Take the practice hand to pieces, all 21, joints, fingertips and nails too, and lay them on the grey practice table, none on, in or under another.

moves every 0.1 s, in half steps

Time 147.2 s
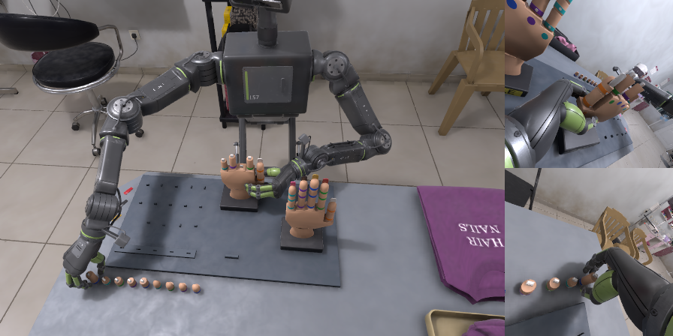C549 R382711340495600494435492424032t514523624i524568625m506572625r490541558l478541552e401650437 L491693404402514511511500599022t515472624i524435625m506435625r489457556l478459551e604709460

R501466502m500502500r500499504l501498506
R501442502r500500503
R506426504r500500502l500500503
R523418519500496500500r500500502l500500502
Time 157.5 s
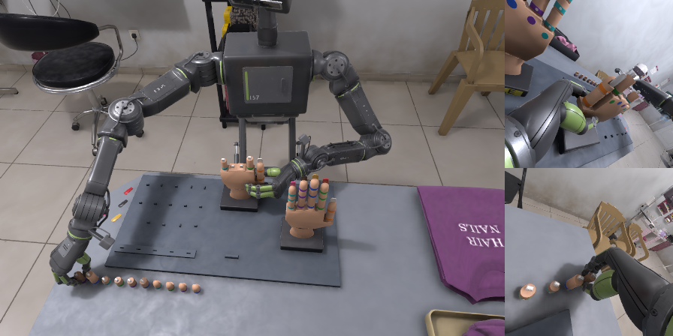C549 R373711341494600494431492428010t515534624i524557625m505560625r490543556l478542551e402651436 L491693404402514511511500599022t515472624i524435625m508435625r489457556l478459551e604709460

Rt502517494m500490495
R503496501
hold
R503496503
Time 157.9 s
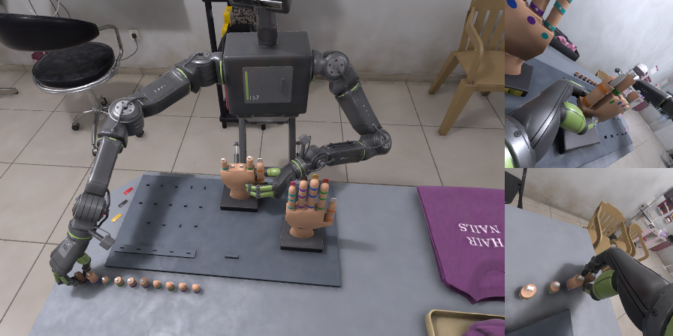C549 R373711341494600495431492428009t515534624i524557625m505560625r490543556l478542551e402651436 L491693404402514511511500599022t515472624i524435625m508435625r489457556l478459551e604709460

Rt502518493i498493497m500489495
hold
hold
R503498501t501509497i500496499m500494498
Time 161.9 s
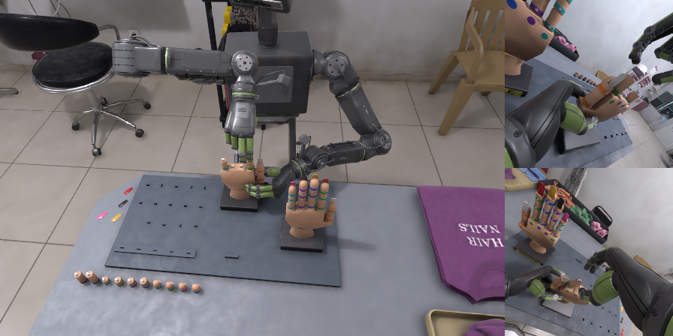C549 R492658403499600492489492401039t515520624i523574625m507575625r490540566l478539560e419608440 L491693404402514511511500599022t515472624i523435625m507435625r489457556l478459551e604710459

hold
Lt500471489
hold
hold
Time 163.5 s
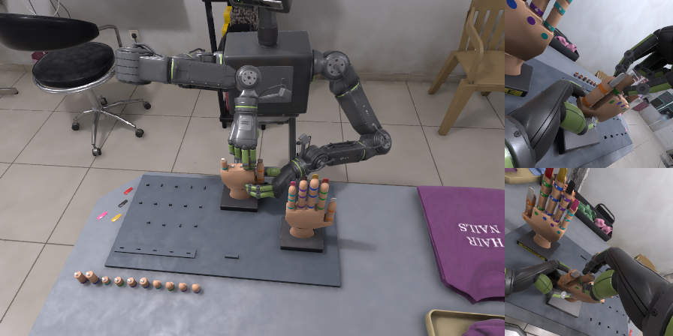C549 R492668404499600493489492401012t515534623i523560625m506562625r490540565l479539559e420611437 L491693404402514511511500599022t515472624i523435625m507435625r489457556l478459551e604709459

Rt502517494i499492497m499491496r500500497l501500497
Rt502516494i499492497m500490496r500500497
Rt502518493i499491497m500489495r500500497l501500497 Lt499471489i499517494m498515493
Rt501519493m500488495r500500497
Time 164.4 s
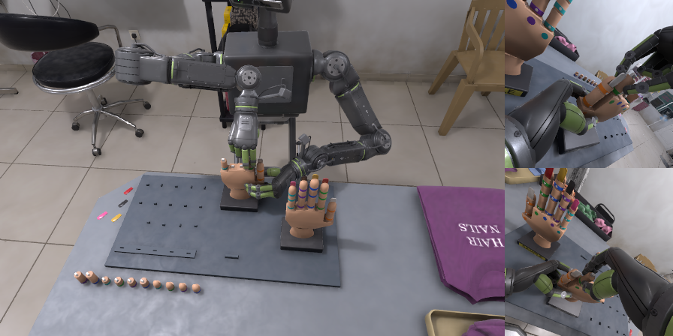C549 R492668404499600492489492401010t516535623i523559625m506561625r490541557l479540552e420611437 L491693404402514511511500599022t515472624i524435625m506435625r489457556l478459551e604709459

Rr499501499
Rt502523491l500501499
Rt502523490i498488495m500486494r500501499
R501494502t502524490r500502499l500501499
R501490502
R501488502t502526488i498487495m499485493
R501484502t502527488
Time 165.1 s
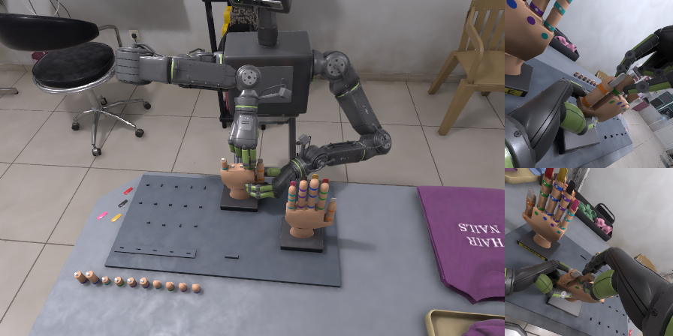C549 R492668404499600493489493401010t516535623i523559625m507561625r490543556l478542551e420611437 L491693404402514511511500599022t515472624i524435625m506435625r489457556l478459551e604709460

R501480502
R501480502t502526488
R499482503
R499490503t502525489i498489495
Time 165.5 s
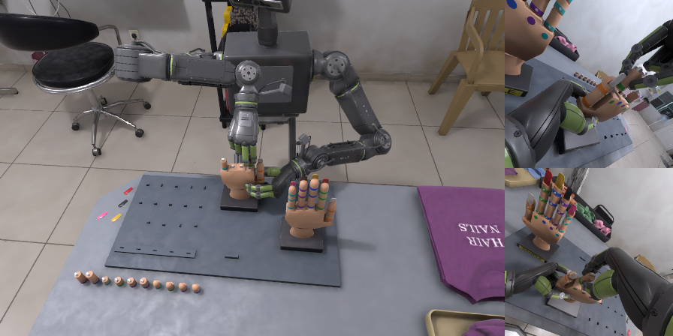C549 R492665404499600492489492401009t515536623i524558624m506561625r490543556l478542551e420610438 L491693404402514511511500599022t515472624i524435625m506435625r489457556l478459551e604709459

R499484503
R501474502
R501466502
R499466503
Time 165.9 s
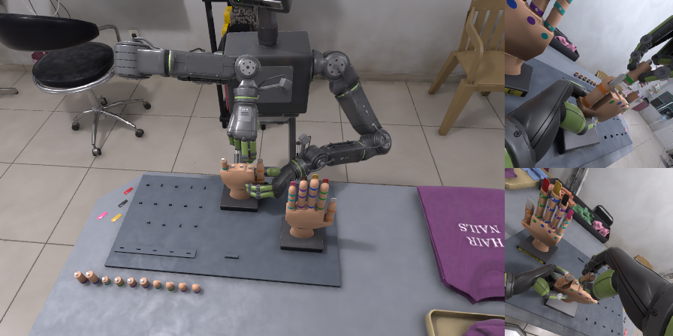C549 R493660404499600492489492401009t515536623i524558624m506561625r490543556l478542551e420608439 L491693404402514511511500599022t515472624i524435625m506435625r489457556l478459551e604709459

R499478503
Rt503526489i497488496
hold
hold
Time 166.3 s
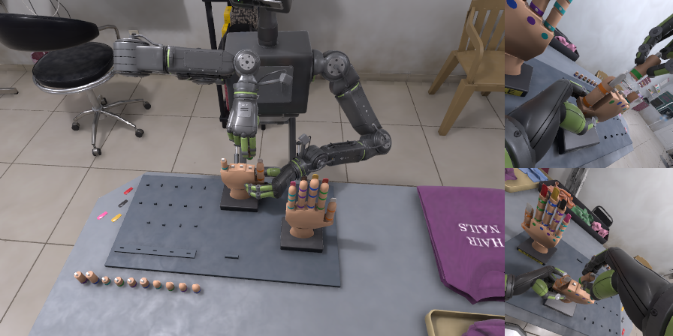C549 R492657404499600493489492401010t515536623i523559625m506561625r490543556l478542551e420607440 L491693404402514511511500599022t515472624i524435625m506435625r489457556l478459551e604709459

R480498498500502500500
R455496491500504500500t503524489i498488495
R426492483502508499500
R407490478504510498500
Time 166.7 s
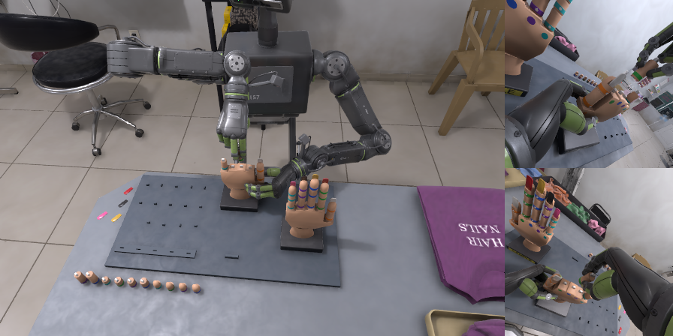C549 R484657402499600493486493401010t515535623i523558625m506561625r490543556l478542551e412610443 L491693404402514511511500599022t515472624i524435625m506435625r489457556l478459551e604709459

R395490476504512500500e424528547
R391492476504512500500e430528551
R391496476504512500500
R390506474503514501500
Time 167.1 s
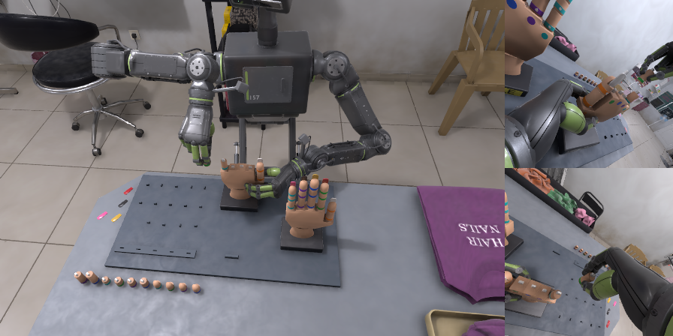C549 R460656396500600497477497403010t515535623i524558624m506561625r490543556l478542551e397617453 L491693404402514511511500599022t515472624i524435625m506435625r489457556l478459551e604709459

R392516473500516500500
R394524475500516500500
R398534477498518501500
R400544479499520503500e466536538
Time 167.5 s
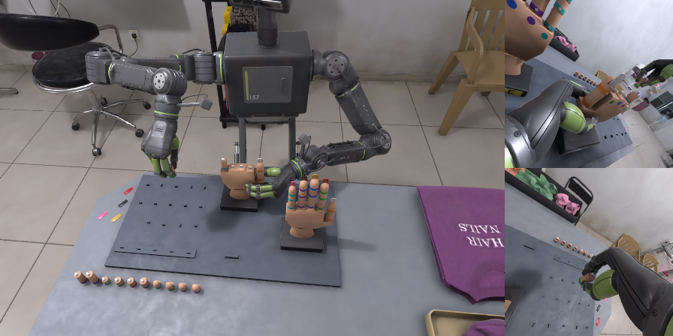C549 R437662391499600497466497406010t515535623i524558624m506561625r490543556l478542551e387627462 L491693404402514511511500599022t515472624i524435625m506435625r489457556l478459551e604709459

R405550479497520503500
R407550478496518502500 Lt500471489i497517494m500514494
R405552479496518502500
R405552479496520502500
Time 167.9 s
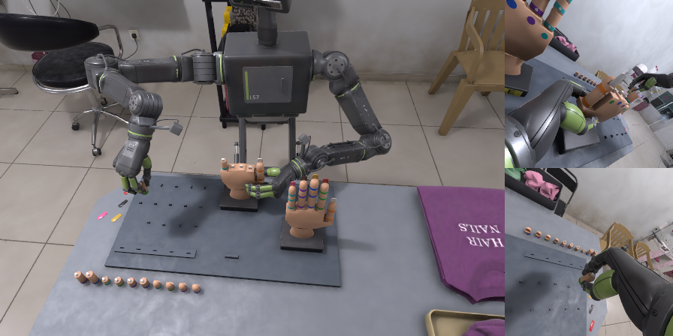C549 R416673386498600496453496412010t515535623i524558624m506561625r490543556l478542551e381635469 L491693404402514511511500599022t515472624i524435625m507435625r489457556l478459551e604709459

R404552477496520502500
R406552476496520502500
R407552478497520503500
R409554479497518503500
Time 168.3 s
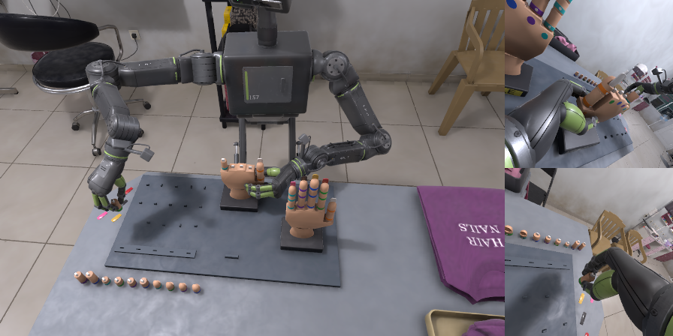C549 R395685381496600495440494420010t515535623i524558624m506561625r490543556l478542551e379641472 L491693404402514511511500599022t515472624i524435625m507435625r489457556l478459551e604709459

R421568481498516501500e498514501
R436580486498514501500e500512496
R464580491
R490574498
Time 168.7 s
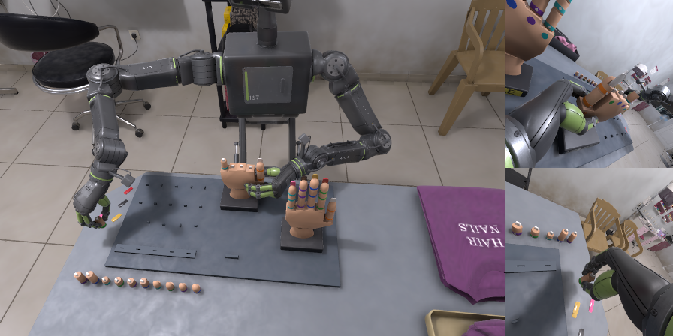C549 R380702378495600495433493426010t515535623i524558624m506561625r490543556l478542551e379644471 L491693404402514511511500599022t515472624i524435625m507435625r489457556l478459551e604710459

R503556501
R504534500
R503514501
R503502501
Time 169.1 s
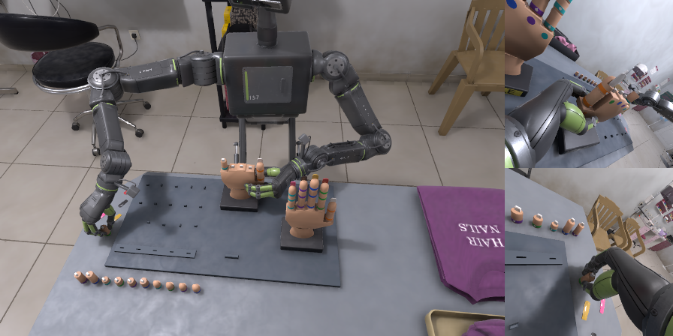C549 R380711377494600495433492426010t515535623i524558624m506561625r490543556l478542551e379646470 L491693404402514511511500599022t515472624i524435625m507435625r489457556l478459551e604709459

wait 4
R503496501
hold
hold
R503496503
hold
hold
Rt502512496i499494498m500492497
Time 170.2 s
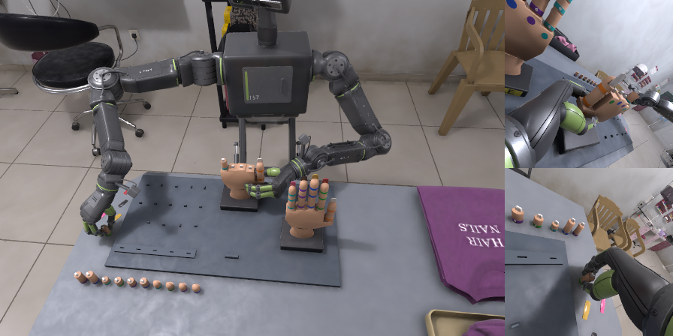C549 R380711377494600495433492426010t515535623i524558624m506561625r490543556l478542551e379646470 L491693404402514511511500599022t515472624i524435625m507435625r489457556l478459551e604710459

R503498501t501500500i500499500m500499500
Rt500498500i500502500m500502500
Rt500497500i500504500m500504500
R501498502t500490500i500511500m500511500r500499502l500499501
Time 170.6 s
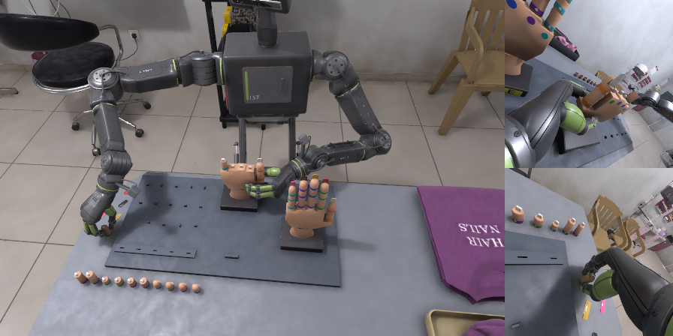C549 R381711377494600495433492426015t515532623i524561625m506564625r490543556l478542551e379646470 L491693404402514511511500599022t515472624i524435625m507435625r489457556l478459551e604710459

R501496502t500486500i500514500m500513499r500497504l501497503
R501482502t500490501m500508500r500499505l501498505
R501464502i500505500r500499503
R503444501i500501501r500500502l500500502
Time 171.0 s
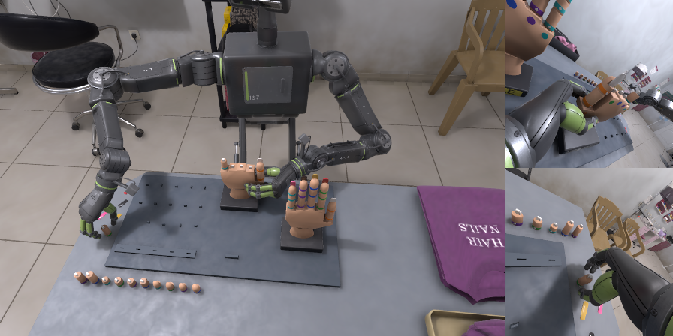C549 R380708377494600495433492426040t515520624i524574625m506575625r490541561l479539555e379646470 L491693404402514511511500599022t515472624i524435625m507435625r489457556l478459551e604710459

R503430501m500499500r500500502l500500502
R503434503r500500502
R503448503500502500500r500500502
R501470502r500500502l501500502
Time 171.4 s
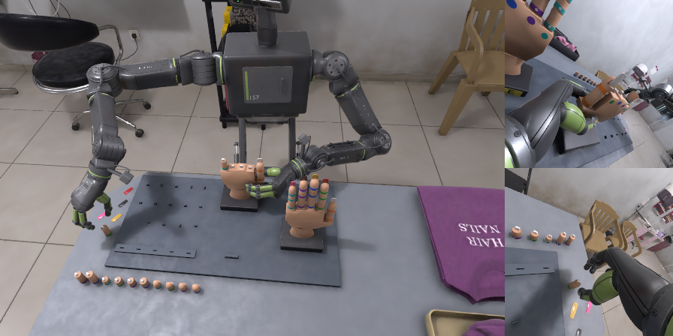C549 R380695377495600494433492426040t515520625i524574626m506574625r490541563l478539557e379643472 L491693404402514511511500599022t515472624i524435625m507435625r489457556l478459551e604710459

Rr500500502
Rr500500502l500500502
Rl500500501
Rr500499501
Rt500497501i499505501m500496498
Rt500487501i497515501m499483487
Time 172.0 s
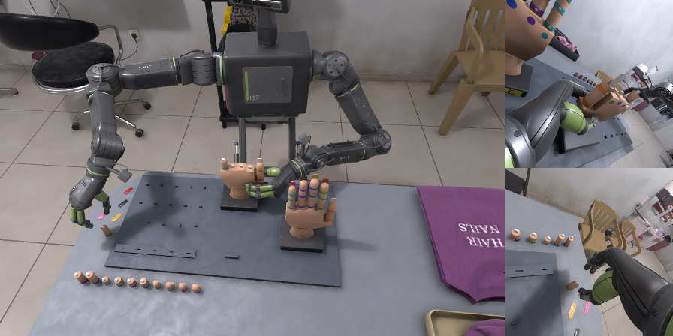C549 R380694377495600495432492427040t515519625i524575626m506573625r490540566l479539559e379643472 L491693404402514511511500599022t515472624i524435625m507435625r489457556l478459551e604710459

Rt500477500i494521500m499471468
Rt500475498i495525497m500476459
Rt500481497i494517497m501489466
Ri497509498m501498485
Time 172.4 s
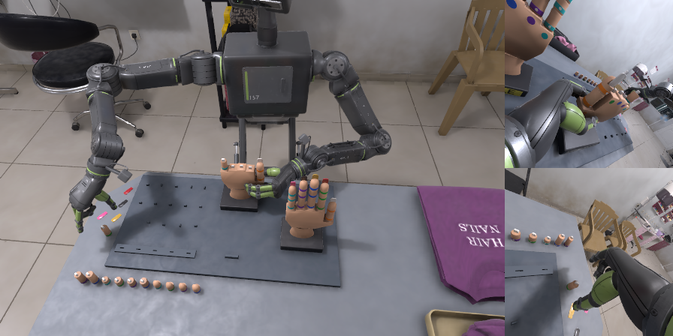C549 R380694377495600495432492427066t515492624i517603624m506544582r490540566l479539559e379643472 L491693404402514511511500599022t515472624i524435625m507435625r489457556l478459551e604710459

Rm500499494
Rm500500497
Lt501470489m499514495
R512492504500498500500t500517501i499489501
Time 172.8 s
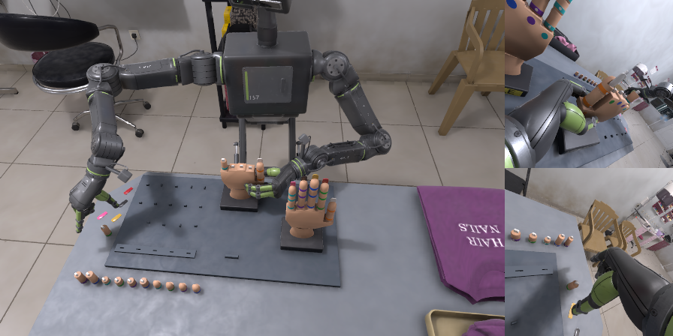C549 R380694377495600495433492427070t515489623i516604624m506544575r490540566l479539559e379643472 L491693404402514511511500599022t515472624i524435625m507435625r489457556l478459551e604710459

R530482509500494500500i499488501
R554470515500488500500t500515501i500487501
R575460519502482499500t500514500i500489500e501486502
R590454523504480498500t500515500i500489500e504476498
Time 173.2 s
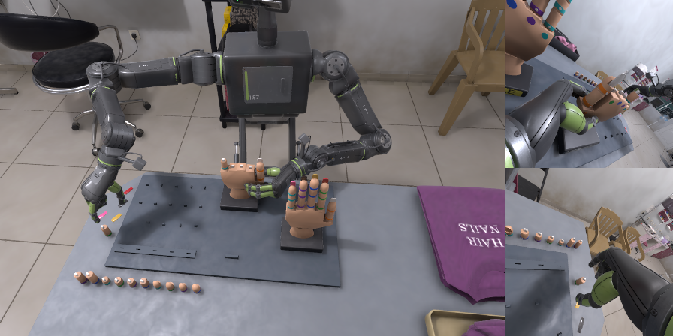C549 R393688380496600495440493420039t515511624i515586626m506544575r490540566l479539559e378642472 L491693404402514511511500599022t515472624i524435625m507435625r489457556l478459551e604709459

R599450524504478498500t500514500i500490500
R601450525504478498500t500510500i500489500
R603448524504478498500t500507500i500488500
R601448523504478498500t500501500i500494500
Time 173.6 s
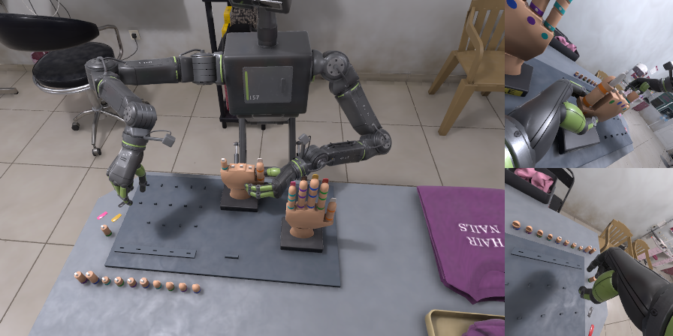C549 R415677385497600496454495411019t515524624i515572626m506544575r490540566l479539559e380637470 L491693404402514511511500599022t515472624i524435625m507435625r489457556l478459551e604709459

R601448523504476498500t500502500i500494500
R601448525504476498500t500503499i500494499m500500499
R599450526504478498500t501512497i502486496m500500497r500500498l500501498e526458470
R601450523502478499500t500503499i500495499m500500499r499500500l501500500
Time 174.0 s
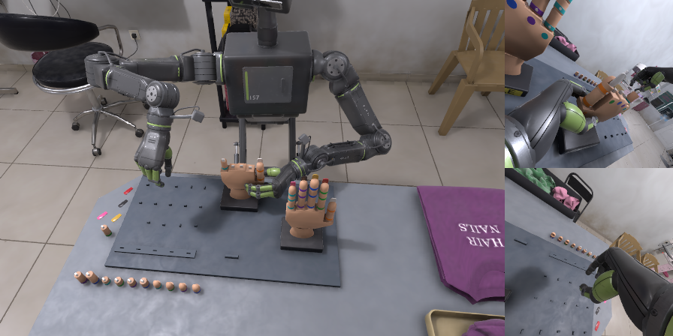C549 R436666390498600498470497405007t515530623i516562623m506543572r490540565l479539558e385629463 L491693404402514511511500599022t515472624i524435625m507435625r489457556l478459551e604709459

R601452525504478498500t500497501i499504501m500500501r500500501l500500501
R603456524504480498500
R604462526502482499500t500497501
R607474527501484497500e553454461
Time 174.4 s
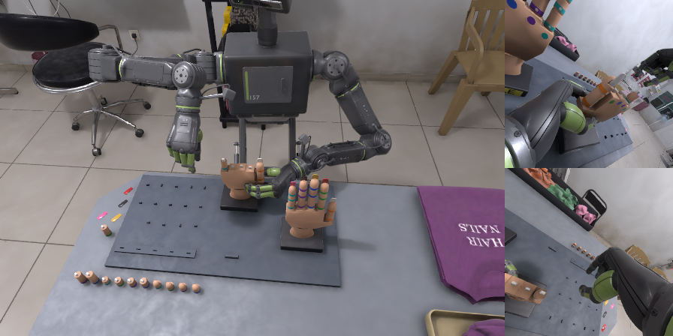C549 R458658395499600499484499401015t515526624i515568625m506543574r490540566l478539560e394620455 L491693404402514511511500599022t515472624i524435625m507435625r489457556l478459551e604710459

R610484526501488497500
R610494526502492499500
R609506528
R607512527
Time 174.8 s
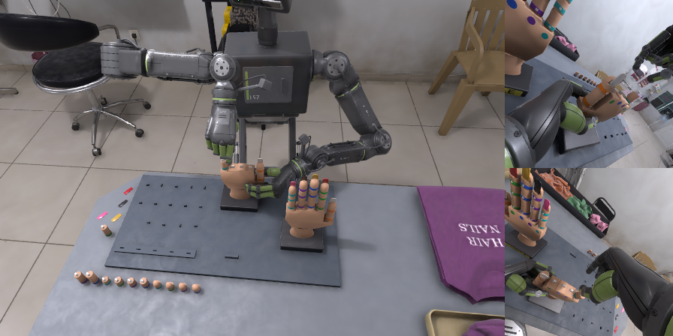C549 R482658400499600500489500401015t515525624i515568625m506543574r490540566l478539560e409611445 L491693404402514511511500599022t515472624i524435625m507435625r489457556l478459551e604709459

R603514524e587470460
R587512522
R563508517
R537504511
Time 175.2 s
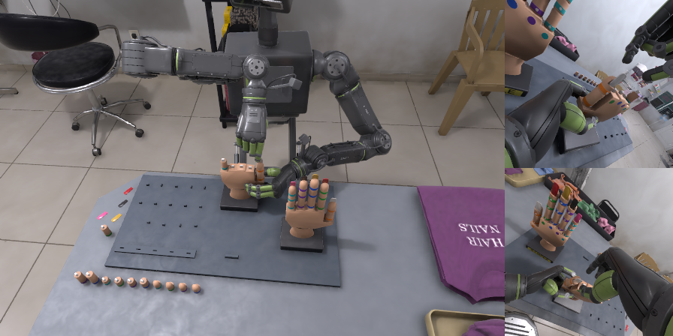C549 R499660404499600500489500401015t515525624i515568625m506543574r490540566l478539560e425606438 L491693404402514511511500599022t515471624i524435625m507434625r489457556l478459551e604709459

R513500505
hold
R499498503
hold
R498500501t500505500i500495500
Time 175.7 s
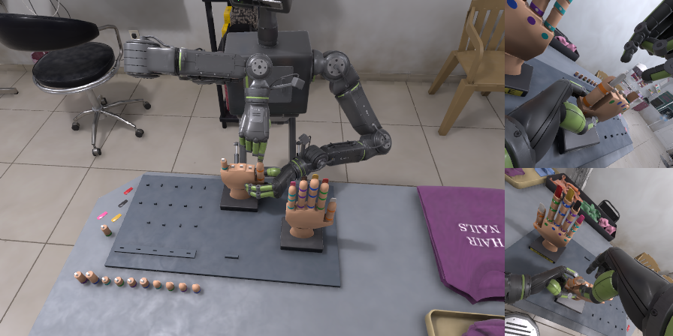C549 R500660404500600500489500401015t515525624i515568625m506543574r490540566l478539560e427606437 L491693404402514511511500599022t515471624i524435625m507434625r489457556l478459551e604709459

R495504498
R495510498i500495500
R496516500t500504500i501495500
R498518501i501495500
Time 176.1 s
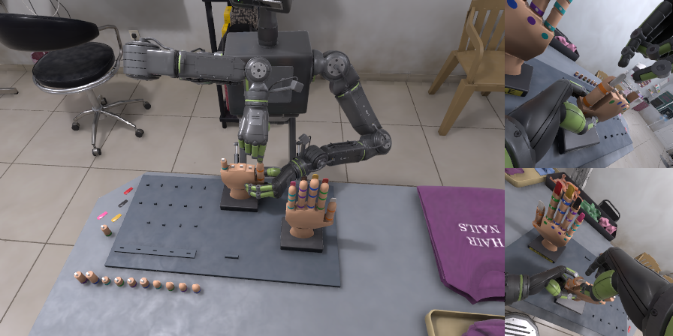C549 R499663403500600500489500401007t515531624i515562626m506543574r490540566l478539560e427607436 L491693404402514511511500599022t515472624i524435625m507434625r489457556l478459551e604709459

R499516503t500504500i501495500
R499510503t500504500i500495500
R499504503t500504500i500495500
Rt500504500i500495500
